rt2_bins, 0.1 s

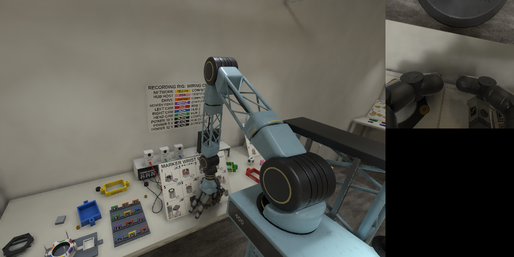R -1 -423 826, -3 19 -98, 99 14 0, 14, tips 0 -20 158, 30 125 157, 0 18 160, -30 123 159. Base. Camera 500 222 1636, -44 -81 -39, -88 46 5

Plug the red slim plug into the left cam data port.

0 128 132 140 126 128 128 225 128 128 128 128 128 128 128 128 128 128 130 125 128 128 128
